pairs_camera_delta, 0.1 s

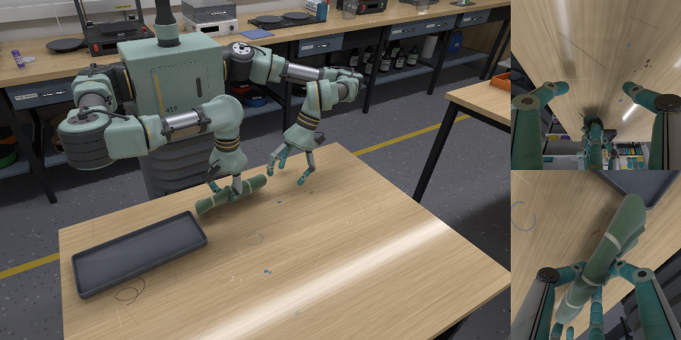R -69 57 873, -1 78 63, -54 -53 65, 28, tips 0 -21 147, 19 12 146, -19 13 147. L 86 7 948, -35 86 37, 85 46 -27, 89, tips 0 53 146, 46 -26 147, -45 -26 146. Base. Camera 628, 0 -79 -61

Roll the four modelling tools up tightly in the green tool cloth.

R: position x=-4 y=-6 z=-8 grip=-2 thumb thumb_x=+0 thumb_y=+2 thumb_z=-1 index index_x=+0 index_y=-1 index_z=+0 middle middle_x=+0 middle_y=-1 middle_z=+0 | L: position x=+0 y=+0 z=+0 thumb thumb_x=+0 thumb_y=+0 thumb_z=+0 index index_x=+0 index_y=+0 index_z=+0 middle middle_x=+0 middle_y=+0 middle_z=+0 | base forward=+0 left=+0 turn_left=+0.0
